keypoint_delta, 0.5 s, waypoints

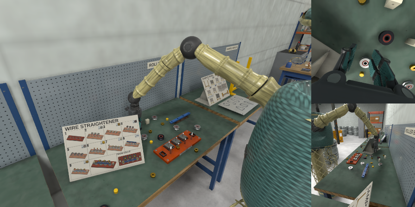R -133 718 1010, 1 100 0, 75 -1 67, 45. Base. Camera 808, 1 46 89, 100 -2 0

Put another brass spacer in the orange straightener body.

R377522563499501501499501501 B500500500
